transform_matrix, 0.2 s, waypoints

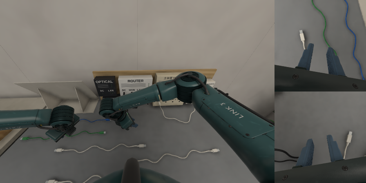R 421 0 894, 24 -47 -85, -89 -45 0, 30. L 379 343 898, 22 47 -85, 91 -42 0, 30. Base. Camera 116 -4 1335, 80 -4 -60, -5 -100 0
right matrix: 0.379 -0.894 0.238 0.421 -0.758 -0.448 -0.474 0.000 0.530 -0.001 -0.848 0.894; gripper: 0.030
left matrix: 0.354 0.908 0.223 0.379 0.774 -0.419 0.474 0.343 0.524 0.005 -0.851 0.898; gripper: 0.030
base: 0.000 0.000 0.000

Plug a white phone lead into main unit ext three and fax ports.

right matrix: 0.249 -0.956 0.158 0.397 -0.812 -0.295 -0.504 0.000 0.529 -0.003 -0.849 0.881
left matrix: 0.235 0.961 0.145 0.368 0.819 -0.276 0.503 0.351 0.523 0.001 -0.852 0.884
